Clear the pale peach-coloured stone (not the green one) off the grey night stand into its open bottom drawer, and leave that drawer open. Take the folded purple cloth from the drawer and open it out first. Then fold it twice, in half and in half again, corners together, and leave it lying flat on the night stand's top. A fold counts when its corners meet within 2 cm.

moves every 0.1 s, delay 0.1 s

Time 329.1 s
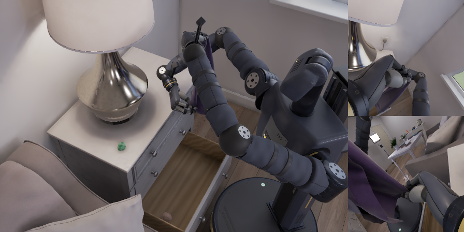C549 R525798516585537464461500408000t514540625i526548625m506551626r490543556l478542551e559749578 L529708524562540567576487437000t514461625i524452625m507452626r490457556l478458551e546708403

hold
hold
hold
hold
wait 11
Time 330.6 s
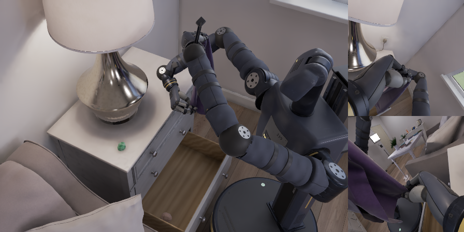C549 R525798516585537464461500408000t514540625i526548625m506551626r490543556l478542551e559749578 L529708524562540567576487437000t514461625i524452625m507452626r490457556l478458551e546708403

hold
hold
hold
hold
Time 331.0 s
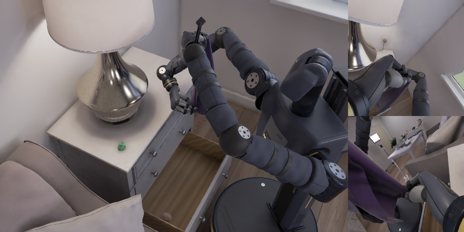C549 R525798516585537464461500408000t514540625i526548625m506551626r490543556l478542551e559749578 L529708524562540567576487437000t514461625i524452625m507452626r490457556l478458551e546708403

hold
hold
hold
hold
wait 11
